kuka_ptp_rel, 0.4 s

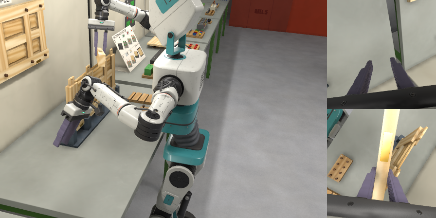R joints 124 20 -90 69 127 -101 123, 465 -52 403, -3 25 -97, 91 40 7, 28. L joints 67 96 -54 126 74 -88 20, 402 485 214, 39 28 -88, 10 93 34, 47. Torso joints 395. Base. Camera -203 1496 939, 18 -88 -45, -97 -23 6

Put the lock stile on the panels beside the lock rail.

R: PTP_REL {A1 3.45, A2 -1.91, A3 -4.78, A4 -6.48, A5 2.38, A6 -3.03, A7 16.24}
R: GRIP(0.4)
L: PTP_REL {A1 -0.02, A2 0.14, A3 -0.04, A4 0.24, A5 -0.03, A6 0.09, A7 0.15}
SET_torso({t1 0.8})
